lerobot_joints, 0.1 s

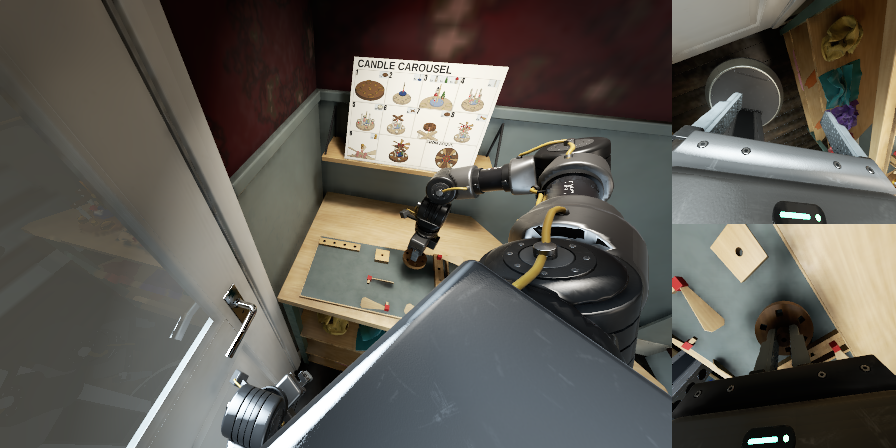R joints 58 81 -92 102 -58 -11 -87, 328 -564 80, 0 0 -100, 24 -97 0, 16. L joints -5 5 -55 122 0 -100 60, 253 -19 60, 13 -22 -97, 7 -97 23, 110. Torso joints 903. Base. Head -38 47. Camera 113 -50 749, 54 -42 -73, -62 -79 0
{"right_j1.pos": 58.4, "right_j2.pos": 81.5, "right_j3.pos": -92.2, "right_j4.pos": 101.8, "right_j5.pos": -57.9, "right_j6.pos": -10.7, "right_j7.pos": -86.7, "right_grip.pos": 15, "left_j1.pos": -4.7, "left_j2.pos": 5.1, "left_j3.pos": -55.2, "left_j4.pos": 121.8, "left_j5.pos": 0.3, "left_j6.pos": -100.0, "left_j7.pos": 60.1, "left_grip.pos": 100, "t1.pos": 902.9, "forward.pos": 0.0, "left.pos": 0.0, "turn_left.pos": 0.0, "pan.pos": -38.1, "tilt.pos": 46.6}

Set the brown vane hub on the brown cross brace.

{"right_j1.pos": 58.1, "right_j2.pos": 84.4, "right_j3.pos": -92.0, "right_j4.pos": 104.1, "right_j5.pos": -57.6, "right_j6.pos": -10.5, "right_j7.pos": -85.2, "right_grip.pos": 0, "left_j1.pos": -4.6, "left_j2.pos": 5.2, "left_j3.pos": -55.5, "left_j4.pos": 121.9, "left_j5.pos": 0.2, "left_j6.pos": -100.0, "left_j7.pos": 60.4, "left_grip.pos": 100, "t1.pos": 902.9, "forward.pos": -0.1, "left.pos": -0.1, "turn_left.pos": 0.0, "pan.pos": -38.1, "tilt.pos": 46.6}
